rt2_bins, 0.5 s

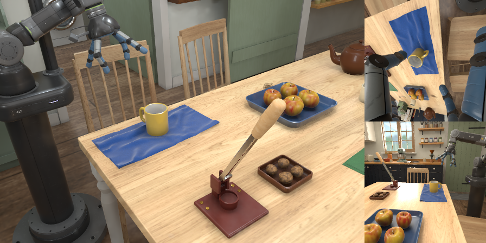R 432 271 237, 25 16 -95, -55 83 0, 104, tips 0 -60 147, 114 0 129, 0 60 146, -114 0 129. Camera 1381 -106 603, -72 47 -51, 56 82 -4

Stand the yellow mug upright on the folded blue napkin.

0 128 128 128 128 128 128 78 128 128 128 128 128 128 128 128 128 128 128 128
